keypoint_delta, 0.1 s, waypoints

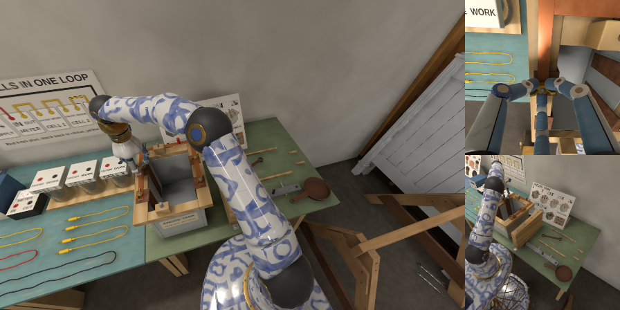R -341 546 432, 0 100 0, 98 0 -19, 13, tips 0 -14 146, 11 6 146, -15 7 147. Base. Camera 773, 0 74 67, 100 0 0

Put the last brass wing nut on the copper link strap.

R500499499491501501513501499t500487500i503508497m498506497 B500500500
